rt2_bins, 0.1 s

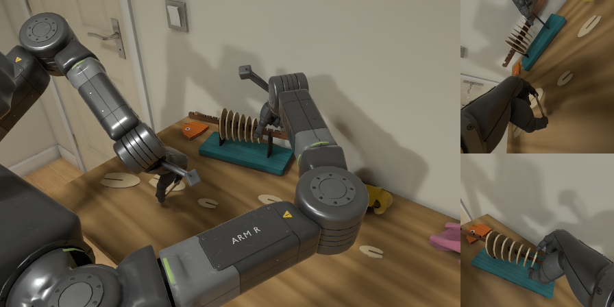R 670 -79 105, -7 41 -91, 99 17 0, 26, tips 15 18 124, 15 75 125, 6 43 74, -10 41 66, -21 39 59. L 400 3 57, -4 26 -96, -99 -17 0, 32, tips 15 -13 124, 15 -78 125, 6 -43 69, -10 -41 62, -22 -40 56. Base. Camera -17 -486 604, 65 49 -59, 58 -82 -4

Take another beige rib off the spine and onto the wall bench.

0 128 128 128 128 128 128 196 128 127 128 128 129 128 128 128 127 128 128 128 128 128 128 128 125 120 132 128 128 208 128 129 128 128 127 128 128 128 128 128 128 127 128 128 128 128 128 128
